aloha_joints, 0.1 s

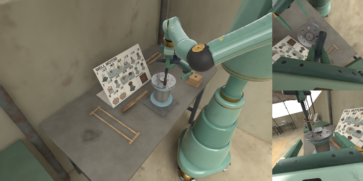R joints -6 11 -29 62 -40 48 -165, 346 -47 235, 67 74 -3, 74 -67 0, 110. L joints 61 23 -83 95 97 -107 106, 402 76 377, -1 0 -100, -2 100 0, 17. Torso joints 669. Base. Camera 374 871 952, 18 -69 -70, -97 -24 -1
[1.068, 0.405, -1.446, 1.660, 1.699, -1.859, 1.847, 0.16, -0.097, 0.195, -0.515, 1.088, -0.692, 0.844, -2.886, 1.00, 0.669, 0.000, 0.000, 0.000]

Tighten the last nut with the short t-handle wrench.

[1.063, 0.407, -1.445, 1.661, 1.694, -1.858, 1.790, 0.00, -0.096, 0.194, -0.515, 1.088, -0.692, 0.844, -2.886, 1.00, 0.669, 0.000, 0.000, 0.000]
